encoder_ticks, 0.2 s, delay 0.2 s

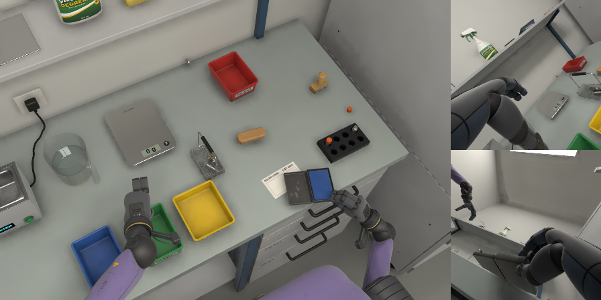R joints 1 3 46 110 128 -68 -85, 416 -381 29, 86 51 -8, 7 4 100, 10, tips 17 29 105, 26 54 106, 7 54 106. L joints 147 44 -118 114 65 -46 71, 581 151 254, 43 -13 -89, -85 26 -45, 83, tips 16 11 104, 26 -92 107, 7 -92 107. Torso joints 259. Camera 78 245 1393, 41 -26 -87, -49 -87 4
2061,2078,2569,3295,3500,1273,1078,10,17,29,105,26,54,106,7,54,106,3724,2552,706,3347,2782,1523,2850,83,16,11,104,26,-92,107,7,-92,107,259

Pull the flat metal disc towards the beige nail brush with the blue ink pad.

2063,2085,2570,3321,3497,1291,1104,0,20,53,94,26,36,98,7,44,103,3724,2552,706,3347,2782,1523,2850,83,17,11,104,26,-92,107,7,-92,107,259
